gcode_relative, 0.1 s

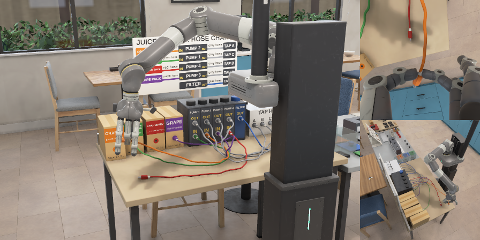R 277 541 985, 3 11 -99, -97 26 -1, 7, tips 0 -17 157, 30 94 177, 0 13 160, -30 94 176. Base. Camera -1181 764 1508, 92 -28 -29, -30 -96 -2

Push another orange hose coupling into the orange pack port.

G91 G1 X15.6 Y2.5 Z-1.0 A-0.1 B-0.3 C-4.1 S0.0
M100 (thumb) 0.0 -2.9 2.0
M100 (index) 0.0 -1.9 0.7
M100 (middle) 0.0 4.0 3.5
M100 (ring) 0.0 -1.7 1.1
